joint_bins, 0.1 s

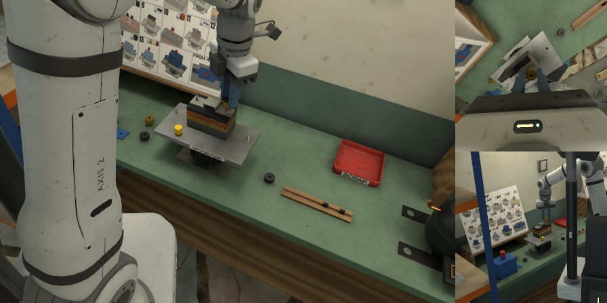R joints -60 11 109 0 61 -147, 287 391 200, 0 0 -100, 46 -89 0, 23. Torso joints 455. Base. Camera 206 -188 648, 11 68 -72, 99 -8 8

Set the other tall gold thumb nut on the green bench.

129 127 126 128 131 128 41 128 128 128 128
